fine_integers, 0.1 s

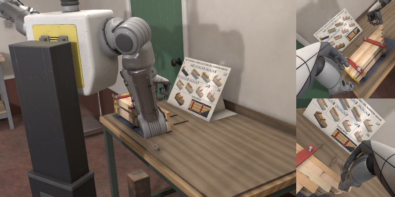R 513 -63 174, -1 -1 -100, 92 -39 -1, 5, tips 17 36 122, 19 67 123, 7 48 70, -11 46 62. L 522 339 315, -7 -7 -100, -66 75 0, 40, tips 14 -23 135, 24 -79 136, 6 -79 135, -11 -79 132. Base. Camera -868 -929 716, 79 54 -31, 54 -84 -8
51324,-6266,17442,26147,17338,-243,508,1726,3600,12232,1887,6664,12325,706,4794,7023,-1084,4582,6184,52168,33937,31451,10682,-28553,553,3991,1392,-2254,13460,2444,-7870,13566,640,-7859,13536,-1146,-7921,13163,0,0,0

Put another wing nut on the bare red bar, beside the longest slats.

55027,-892,17240,24412,19818,-41,0,1730,4050,12096,1904,6247,12153,706,4794,6925,-1082,4541,6190,52149,33973,31420,10673,-28539,568,4031,1357,-2245,13432,2443,-7861,13611,628,-7806,13542,-1145,-7923,13160,-9,-18,-2
